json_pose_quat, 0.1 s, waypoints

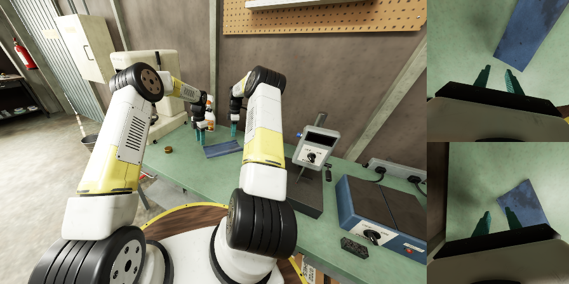R 716 -352 68, 0 0 -100, -97 25 0, 40. L 663 -126 77, 1 0 -100, -95 -32 0, 40. Camera -49 -24 569, 79 -20 -57, -25 -97 0
{"right": {"position": [0.716, -0.352, 0.068], "rotation": [0.001, -0.612, 0.791, -0.001], "gripper": 0.040}, "left": {"position": [0.663, -0.126, 0.077], "rotation": [0.001, -0.811, 0.584, -0.003], "gripper": 0.040}}

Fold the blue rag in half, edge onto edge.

{"right": {"position": [0.703, -0.348, 0.069], "rotation": [0.001, -0.523, 0.853, 0.000]}, "left": {"position": [0.627, -0.094, 0.088], "rotation": [0.000, -0.836, 0.549, 0.000]}}
